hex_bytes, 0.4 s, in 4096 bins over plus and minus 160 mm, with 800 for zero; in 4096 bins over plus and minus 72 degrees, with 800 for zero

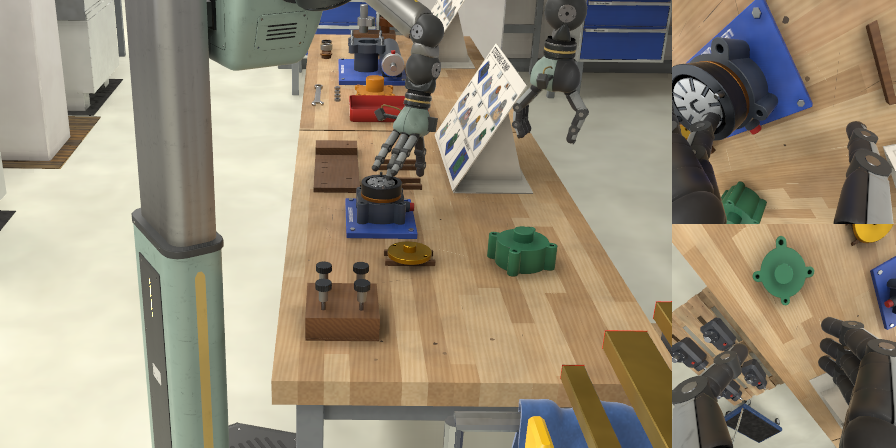R 420 548 1673, -4 100 -2, -90 -3 44, 75, tips 0 -47 145, 23 45 146, 0 45 147, -23 45 147. L 165 718 1889, -14 97 -21, 53 25 81, 126, tips 0 76 144, 23 -103 129, 0 -75 146, -23 -102 129. Base. Camera 806, 1 41 91, 100 -1 0

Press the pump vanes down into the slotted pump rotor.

8008008008008008006988008008008008008008008008008008008008107D880D806801800004800800800800800800800800800800800800800800800
